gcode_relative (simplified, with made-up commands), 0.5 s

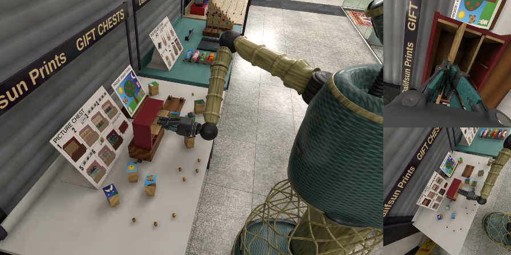R 727 -299 180, 97 -22 0, 0 0 -100, 4. Base. Camera 621 647 987, -3 -75 -66, -100 0 5

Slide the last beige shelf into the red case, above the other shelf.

G91 G1 X12.1 Y-2.5 Z0.0 A0.0 B0.0 C0.0 S0.0
